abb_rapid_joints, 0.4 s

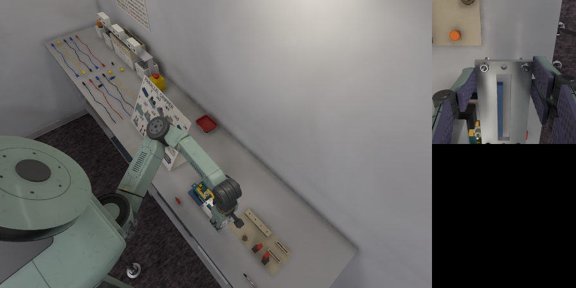R joints -26 108 72 123 65 94 -5, 509 -241 152, 0 -1 -100, -99 10 0, 57. Torso joints 612. Base. Camera 232 -424 1094, 45 39 -81, 68 -73 3
MoveAbsJ [-26.0,108.4,71.7,122.7,64.5,94.3,-4.8], vmax, fine, tool0;
g_MoveTo 57.2;
Set_torso [611.8];
Set_base [0.0,0.0,0.0];

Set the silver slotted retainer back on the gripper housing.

MoveAbsJ [-38.5,104.7,69.6,123.9,66.1,98.1,6.2], vmax, fine, tool0;
g_MoveTo 47.9;
Set_base [0.0,0.1,0.0];
